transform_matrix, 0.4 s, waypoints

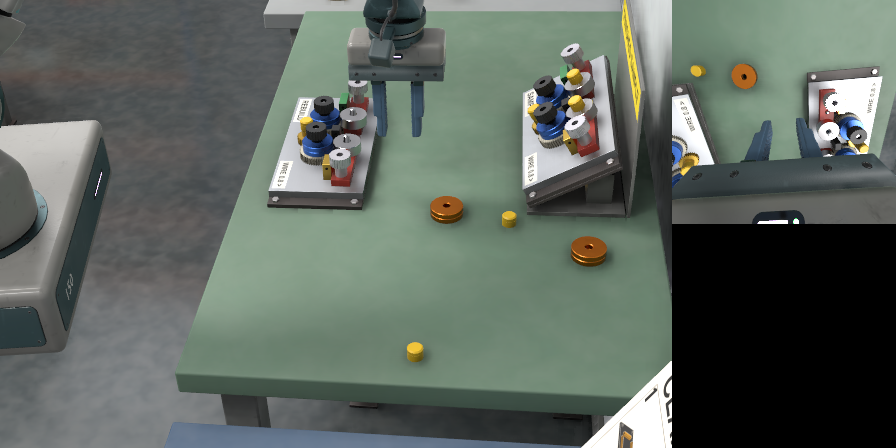R 552 146 89, 0 0 -100, -99 15 0, 31. Base. Camera 502 -984 790, -3 80 -60, 100 -2 -7
matrix: -0.153 -0.988 -0.002 0.552 -0.988 0.153 -0.003 0.146 0.003 0.001 -1.000 0.089; gripper: 0.031
base: 0.000 0.000 0.000

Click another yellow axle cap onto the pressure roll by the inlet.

matrix: -0.153 -0.988 0.003 0.676 -0.988 0.153 0.007 0.048 -0.007 -0.001 -1.000 0.060
